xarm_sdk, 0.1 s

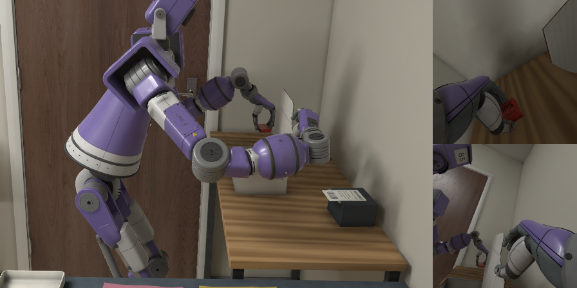R 491 -113 254, -23 83 -51, 26 55 79, 42, tips 15 18 124, 21 75 125, 4 75 125, -12 76 121. L 456 360 103, 3 2 -100, -97 -24 -4, 39, tips 15 -18 124, 21 -72 125, 4 -72 125, -13 -72 121. Base. Camera 222 -1705 748, 2 94 -33, 100 0 6
right.set_servo_cartesian([491.2, -113.4, 253.8, 122.6, -20.1, -176.8])
right.set_gripper_position(369)
right.move_thumb(15.1, 18.4, 124.1)
right.move_index(20.9, 75.0, 125.3)
right.move_middle(4.0, 75.1, 125.4)
right.move_ring(-12.4, 75.7, 121.4)
left.set_servo_cartesian([456.1, 360.1, 102.8, -177.9, 0.4, -76.3])
left.set_gripper_position(348)
left.move_thumb(15.2, -18.1, 124.4)
left.move_index(20.6, -72.3, 125.1)
left.move_middle(3.9, -72.4, 125.3)
left.move_ring(-12.6, -72.0, 121.4)
base.move(0.0, 0.0, 0.0)

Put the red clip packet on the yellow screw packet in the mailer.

right.set_servo_cartesian([491.1, -113.3, 253.9, 122.7, -20.1, -176.8])
right.set_gripper_position(372)
right.move_thumb(14.7, 17.9, 124.1)
right.move_index(20.6, 75.4, 125.2)
right.move_middle(4.1, 75.2, 125.2)
right.move_ring(-12.4, 75.6, 121.4)
left.set_servo_cartesian([437.1, 334.9, 104.9, -178.1, 0.0, -79.8])
left.set_gripper_position(217)
left.move_thumb(13.2, -36.1, 120.4)
left.move_index(21.1, -62.0, 123.1)
left.move_middle(4.1, -67.2, 124.1)
left.move_ring(-12.3, -69.7, 120.9)
base.move(-0.1, 0.1, 0.0)
